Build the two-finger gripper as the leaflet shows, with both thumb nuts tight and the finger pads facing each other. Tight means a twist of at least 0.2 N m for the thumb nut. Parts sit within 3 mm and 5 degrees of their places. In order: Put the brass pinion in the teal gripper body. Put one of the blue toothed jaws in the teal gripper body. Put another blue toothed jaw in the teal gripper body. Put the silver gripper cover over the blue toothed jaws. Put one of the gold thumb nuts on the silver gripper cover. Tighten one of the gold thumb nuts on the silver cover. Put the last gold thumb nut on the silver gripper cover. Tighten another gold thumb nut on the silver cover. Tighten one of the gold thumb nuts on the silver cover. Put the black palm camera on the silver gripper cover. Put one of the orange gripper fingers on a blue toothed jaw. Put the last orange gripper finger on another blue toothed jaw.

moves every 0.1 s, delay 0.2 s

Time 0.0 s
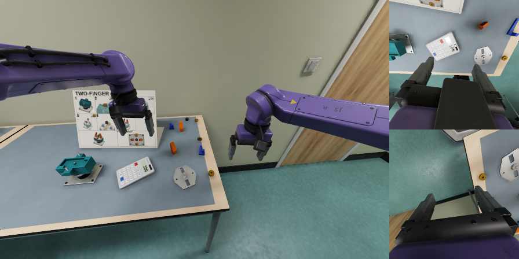C538 R546589331500600500400500505094e605531272 L447572346500600499600500495094e427506265 E503538

hold
E502510
E508536
E516569
E523597
E526607
E523594
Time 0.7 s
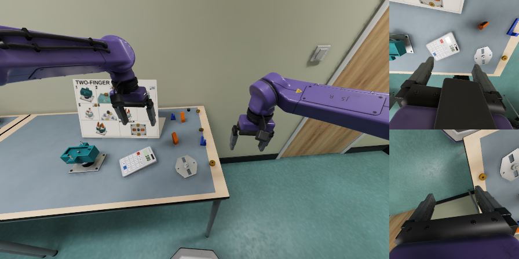C547 R549586332500600500400500508094e606528271 L451569350500600499600500491094e428504269 E505546

E515563
hold
hold
hold
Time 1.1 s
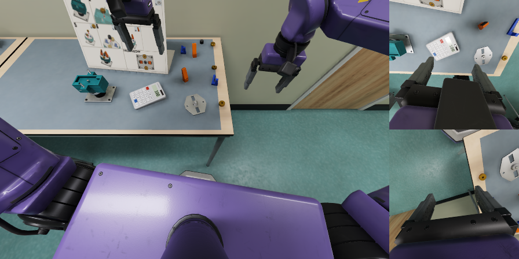C566 R557581334500600500401500517094e609524268 L461564360500600499599500483094e431499282 E509566

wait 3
R500499500 L500499500
R500495500e500495500 L500495500e500495500
R500487500e500487500 L500487500e500487500
R500477500e500478500 L500477500e500479500
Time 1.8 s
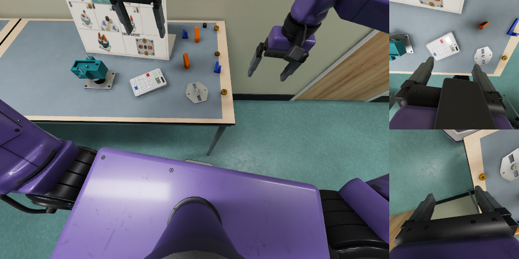C569 R558581334500600500402500518094e609523268 L462564361500600499598500482094e432498283 E510569

R500470499e499473499 L500470499e500474499
R500468499e499472499 L500468499e500473499
R500471500e499473500 L500471500e500474500
R500479500e501476501 L500478500e500475501
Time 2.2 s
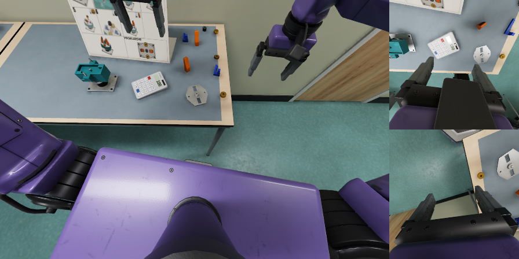C569 R558580334500600500402500517094e609522268 L462563361500600499598500482094e432497283 E510569

R500488500
R500496500
hold
hold
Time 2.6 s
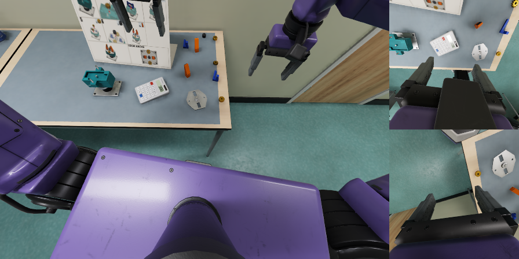C569 R558580334500600500402500518094e609523268 L462564361500600499598500482094e432499283 E510569

hold
hold
B500500502
B500500507
B500500515
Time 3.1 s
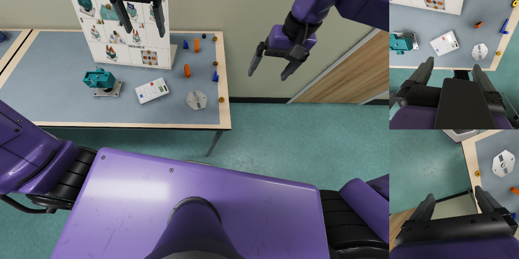C569 R558580334500600500402500518094e609523268 L462563361500600499598500482094e431499283 E510569

B500500524
B500500532
R498500500 L498500500 B500500540
B500500547
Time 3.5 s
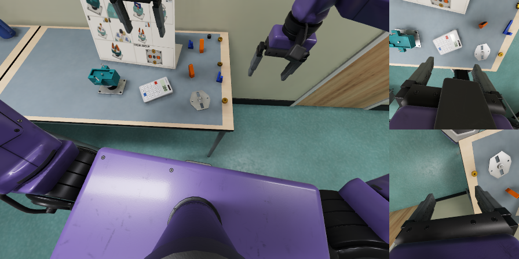C569 R558580334500600500402500518094e609523268 L462563361499600499598500482094e431499283 E510569

B500500554
B500500561
B500500567
R499499501 B500500572
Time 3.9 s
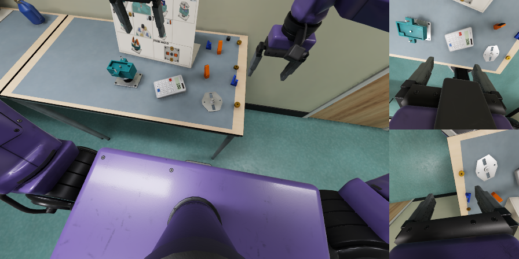C569 R558580334500600500402500518094e609523266 L462563361499600499598500482094e432499285 E510569

L499500499 B500500577
B500500581
B500500585
L499499500 B500500587
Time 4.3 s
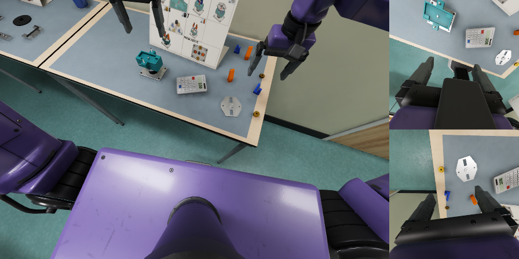C569 R558580335500600499402500518094e609523265 L462563361500600499598500482094e433498285 E510569

B500500590
B500500591
B500500591
B500500590
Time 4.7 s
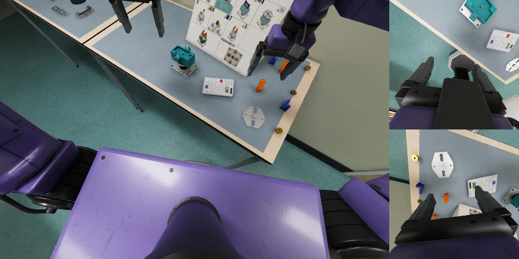C569 R558580335500600499402500518094e608523268 L462563361500600499598500482094e431498283 E510569

L500500499 B500500589
B500500588
B500500585
B500500581
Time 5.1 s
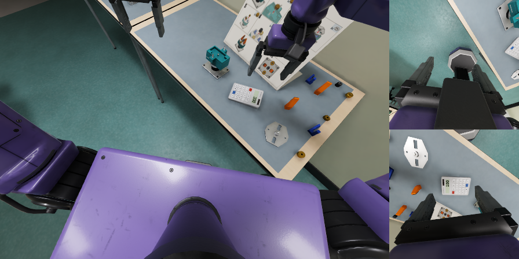C569 R558580335500600499402500518094e608523268 L462563361500600499598500482094e431498283 E510569

R500500499 B500500576
B500500572
B500500566
B500500560
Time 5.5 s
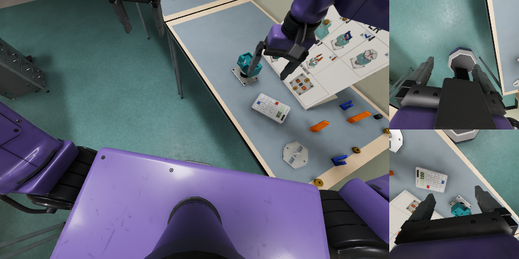C569 R558580335500600499402500518094e610523265 L462563361500600499598500482094e433498285 E510569

L501500500 B500500553
B500500547
B500500539
R501500500 B500500531
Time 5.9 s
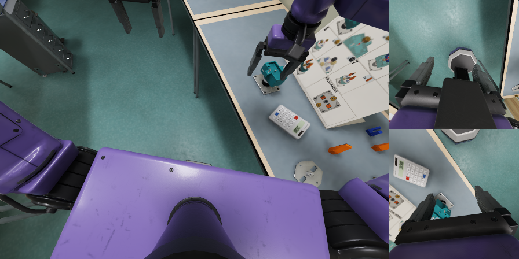C569 R558580335500600499402500518094e609523268 L462564361500600499598500482094e431498283 E510569

R501500499 L501499500 B500500522
B500500514
R502500499 L502500500 B501500506
B508500502
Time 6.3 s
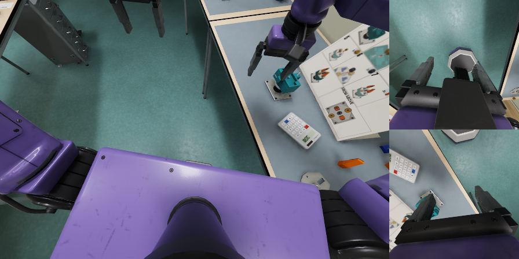C569 R558580334500600499402500518094e609523268 L462563361500600499598500482094e432499283 E510569

B520500499
B535500499
B549500498
B559500499
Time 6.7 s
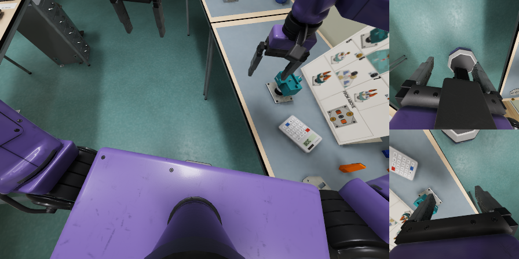C569 R558580335500600500402500518094e609523269 L462563362500600500598500482094e432499285 E510569

B564500498
L500500501 B565500499
B563500498
B557500499
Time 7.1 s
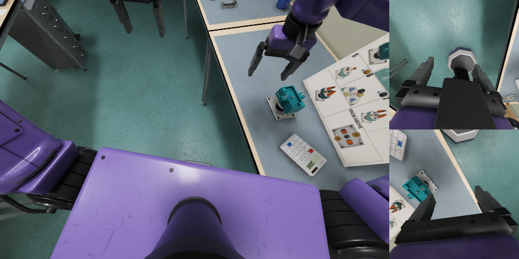C569 R558580334500600499402500518094e609523268 L462564361500600499598500482094e431498283 E510569

B546500499
B532500500
B517500499
B505500496
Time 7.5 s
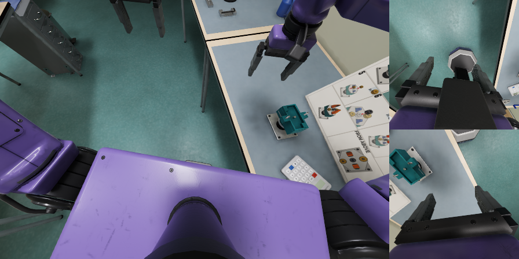C569 R558581334500600499402500518094e608523265 L462564361499600499598500482094e431498280 E510569

B500500487
B499500475
L502500501 B500500462
R502501501 B500500451
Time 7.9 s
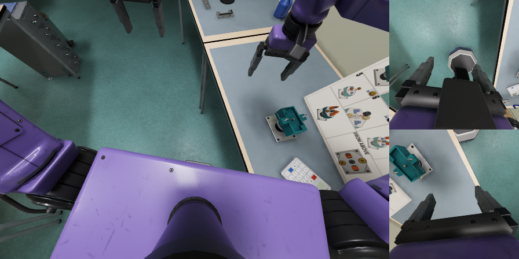C569 R558580335500600500402500518094e609523269 L462563361500600499598500482094e431499283 E510569

B500500440
L501499499 B500500432
R501499498 B500500425
B500500420
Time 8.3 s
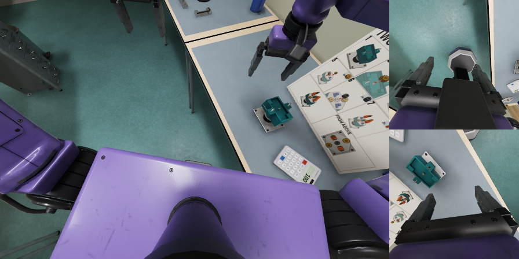C569 R558580334500600499402500518094e609523268 L463563361500600499598500482094e432499283 E510569

L501500500 B500500416
L501500500 B500500415
B500500415
B500500418
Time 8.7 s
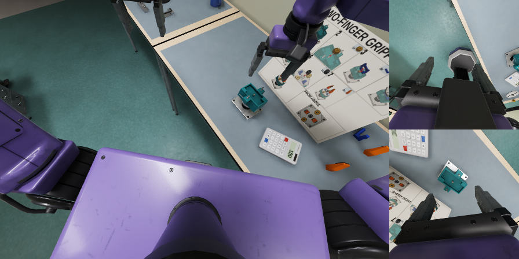C569 R559580334500600499402500518094e609523267 L463563361500600499598500482094e432499283 E510569

B500500422
R500500500 B500500429
B500500437
B500500447
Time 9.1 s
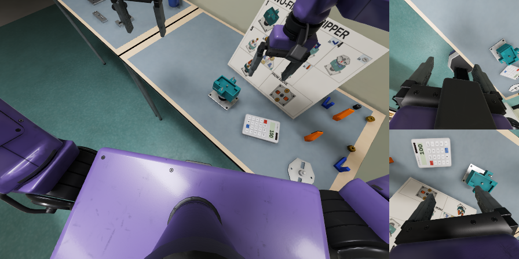C569 R558580334500600500402500518094e609523267 L463563362499600499598500482094e432499283 E510569

R499500500 B500500458
L498500499 B500500469
R498500501 B500500482
hold
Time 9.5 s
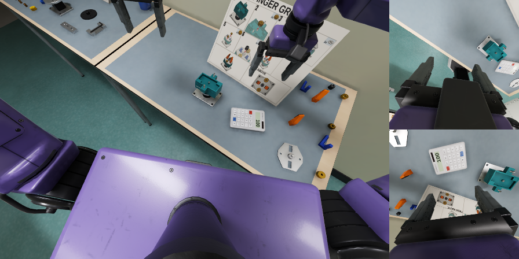C569 R559580334500600500402500518094e609523269 L463563362499600499598500482094e431499283 E510569

L498500500
hold
R499500500
hold
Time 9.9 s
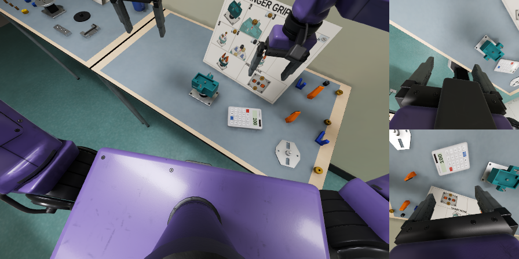C569 R558580334500600500402500518094e609523268 L462563361500600499598500482094e432499283 E510569

hold
E495495
E474478
E443453
E416431
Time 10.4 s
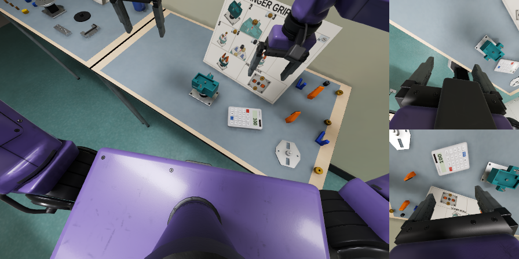C569 R557580335500600500401500517094e609523269 L461564361500600499599500483094e431499283 E510568

R501500500 E408423
E423436
hold
hold
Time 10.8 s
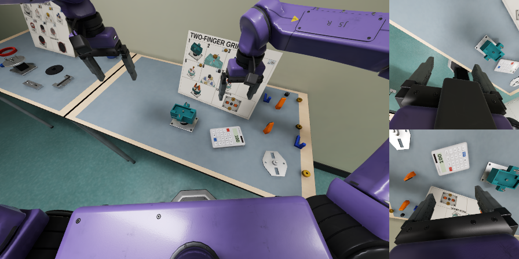C556 R531583342500600499400500491094e598526292 L432566343500600499600500509094e423501259 E495556

hold
hold
hold
hold
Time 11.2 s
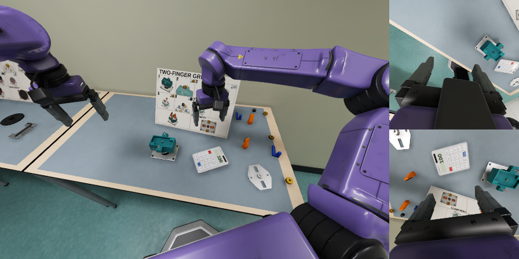C548 R513585344500600499403500474094e587528305 L415568328500600499597500525094e420503244 E485548

hold
R501500501500504500488 L495500496
R503500502500508500476 L489500491
R506499503500515500500 L480499484
R508499504500519500488 L474499480
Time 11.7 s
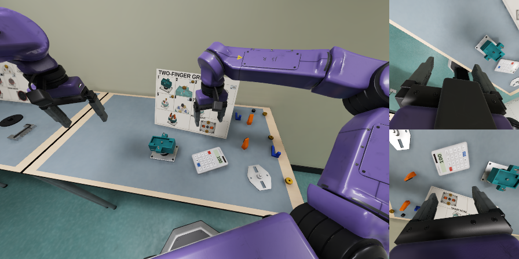C548 R513585344500600499402500478070e587528305 L413568327500600499597500525094e419503243 E485548

R509498504500522500500 L471499478e469505478
R509498505500523500488 L470500477e449516476
R509498505500523500500 L469500478e434527474
R509498506500523500500 L467500477e435535475
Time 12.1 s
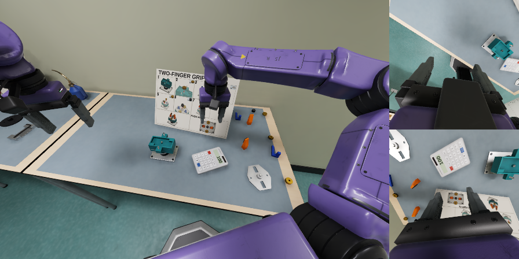C548 R516585345499600499400499502046e589528304 L404568320500600499597500525094e410505236 E485548

R510498506500523500500 L467500477e442538477
R511498506500523500500 L468500476e451539479
R511499506500523500500 L469499477e458539481
R510498506500523500500 L469499477e464539483
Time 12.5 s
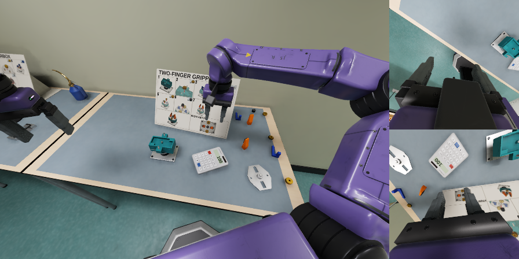C548 R520584347499600499405499530046e591529303 L393568312500600500597500525094e389517227 E485548

R509498506500523499500 L469500477e469539484
R509498506500523499500 L469501476e473538485
R509498505500523500500 L469500476e477537486
R509498505500523500500 L469499476e481535488
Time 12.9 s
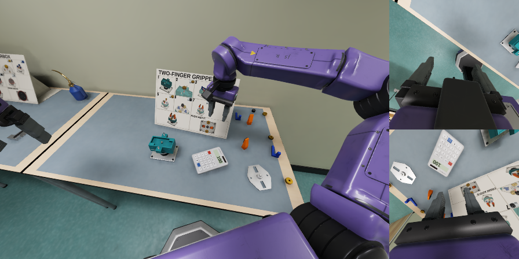C548 R523583349500600500416500555046e592529302 L382568304500600500597500525094e377531221 E485548

R509498505500523500500 L469499477
R509499506500523500500 L469500477
R509499506500523500500 L469501478
R510499505500522500500 L470502478
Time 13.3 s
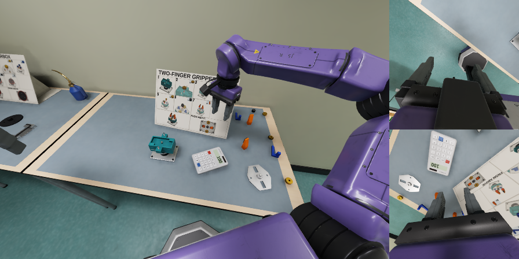C548 R526583351499600500435500576046e594529302 L371568296500600500597500525094e371543216 E485548

R509499504500519500500 L474501481
R507499503500515500500 L480501485
L488499491
hold
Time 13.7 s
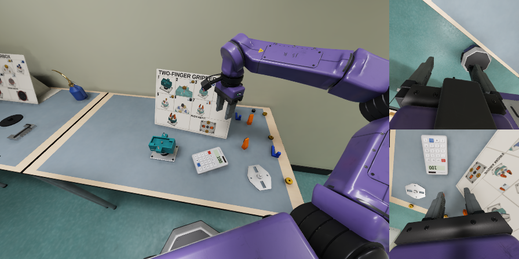C548 R529582352499600500455500589046e595530301 L362568289500600500597500525094e368552214 E485548

hold
hold
hold
hold
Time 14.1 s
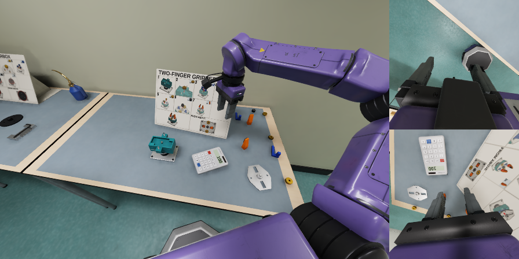C548 R530582352499600500458500591046e595530301 L360568288500600499597500525094e368552214 E485548

R509501501500502500500
R520504502500504500500
R535508503500506500500
R545512504500507500500
R551514505500508500500
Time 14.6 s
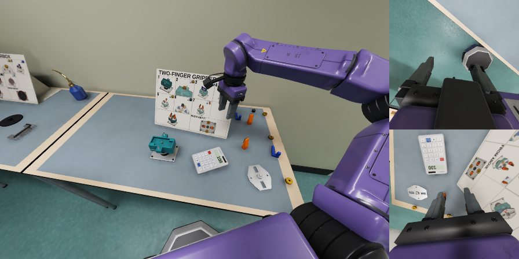C548 R534583353499600500460500592046e599531299 L360568288500600499597500525094e368552214 E485548

R552516506500509499500
R551518506500509499500
R550520506500509499500
R549524505500509499500
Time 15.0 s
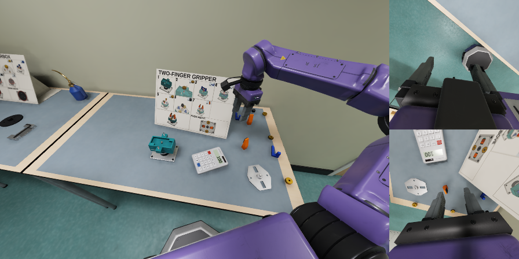C548 R548587354499600500468500595046e607536295 L360568288500600499597500525094e368552214 E485548

R548526504500509499500
R548528503500509499500e522535486
R547528504500509500500e521540487
R547529505500509500500
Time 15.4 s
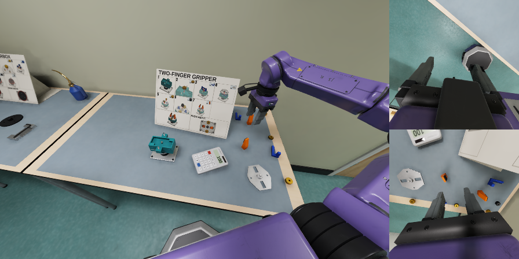C548 R567596356499600500480500598046e617548288 L360568288500600499597500525094e368552214 E485548

R547531506500510499500 L500500500
R545533506500510499500
R543535505500510499500
R541537506500509499500
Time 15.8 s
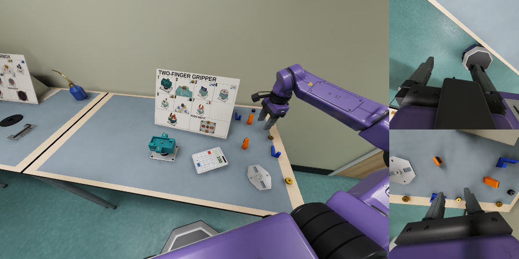C548 R583606357499600500491500600046e623560284 L360568288500600499597500525094e368552214 E485548

R539539506500509499500
R532535505500507499500
R524526504500506499500
R513515502
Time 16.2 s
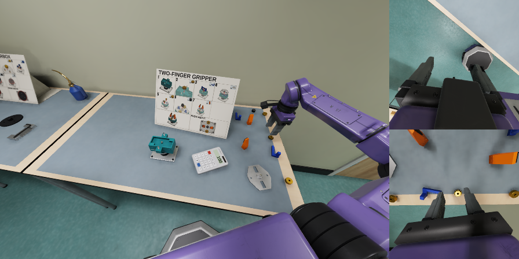C548 R597619359499600500502500600046e625568281 L360568288500600499597500525094e368553214 E485548

R506506501
hold
hold
hold
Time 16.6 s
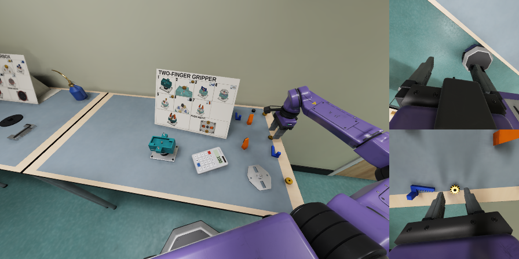C548 R602625360500600500506500600046e625569280 L360568288500600499597500525094e368552214 E485548

R500502500500499500503
R500505500500497500496
R500510500500495500500
R500513500500493500495
R500516501500492500500
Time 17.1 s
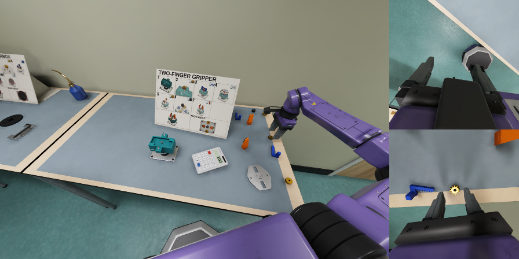C548 R602626360500600500503500600042e625569280 L360568288500600499597500525094e368552214 E485548

R500516501500492500500
R499513501500493500500
R499510501501495500500
hold
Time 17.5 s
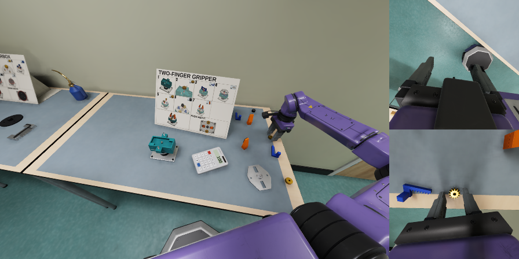C548 R602631360500600500494500600040e625569281 L360568288500600499597500525094e368552214 E485548

hold
hold
hold
R500500500
R500501499500499500460
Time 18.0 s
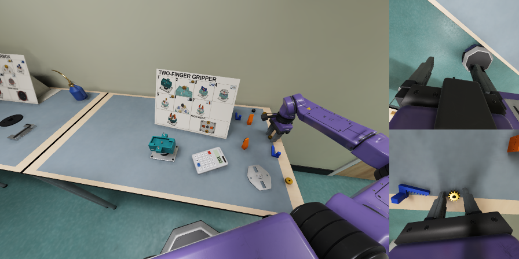C548 R602633361500600501491499600040e625569281 L360568288500600499597500525094e368552214 E485548

hold
hold
hold
hold
hold
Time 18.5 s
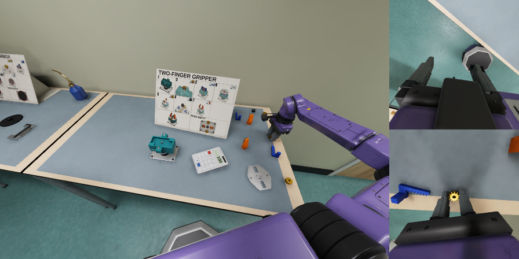C548 R602633360500600501490499600026e625569281 L360568288500600499597500525094e368552214 E485548

R500490500
R500479500
R497464500
R493455498499498500500
R483452492499495500500
R472454487499492500500
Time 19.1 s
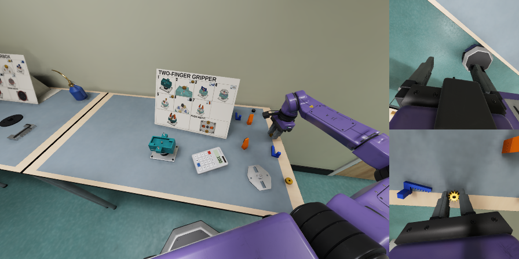C548 R601625360500600501490499600026e625569280 L360568288500600499597500525094e368552214 E485548

R461462482500489500500
R455469481500487500500
R450476481499486500500e496486507
R448481482499486500500
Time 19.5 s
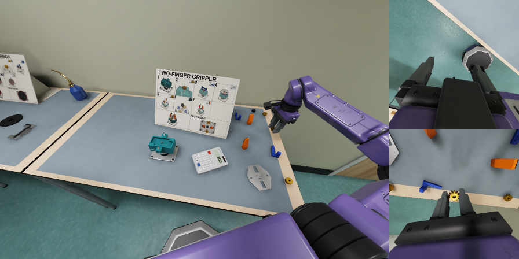C548 R591610356500600501481499598026e625567281 L360568288500600499597500525094e368552214 E485548

R446485483499486501500
R445486484500485501500
R444488486500485501500
R443490487500486501500
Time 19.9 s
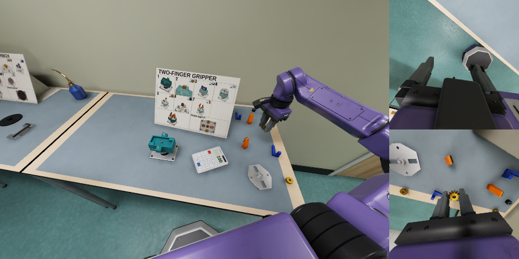C548 R574602350500600500465500594026e622558284 L360567288500600499597500525094e368552214 E485548

R442494489499486501500
R442496490500487501500
R442497491500487501500
R443497491500487501500
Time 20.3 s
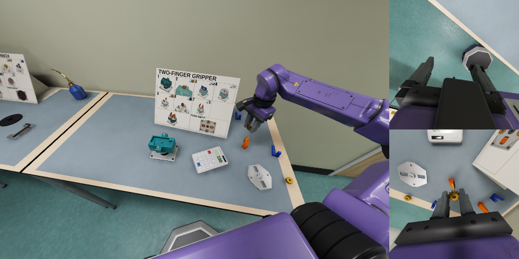C548 R555599346500600500449500586026e615547292 L360567288500600499597500525094e368552214 E485548

R442497491500487501500
R442497492500487501500
R441497493500488501500
R441497494499488501500
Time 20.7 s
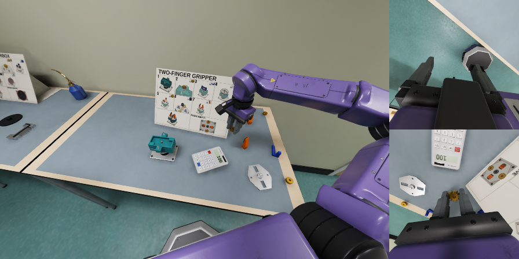C548 R535598344501600500437500577026e603539300 L360567288500600499597500525094e368552214 E485548

R441498495500489501500
R441499496500489501500
R441500495500489501500
R441500495500488501500
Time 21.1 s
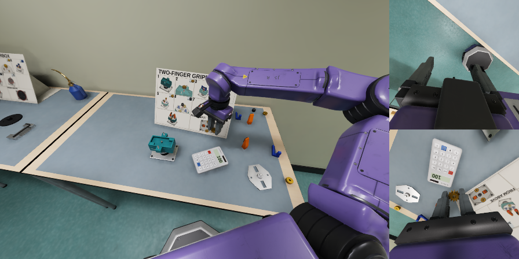C548 R515597342501600500427501568026e588534309 L360567288500600499597500525094e368552214 E485548

R441500495500489501500
R441501495500489501500
R442504496500490501500
R443507497500490501500
